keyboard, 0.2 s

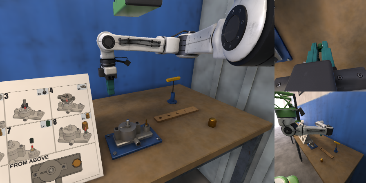R -130 235 597, 0 100 0, -40 0 91, 12. Base. Camera 364, -1 37 93, 100 2 0

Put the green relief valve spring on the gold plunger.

> d9 f1 s15 x3
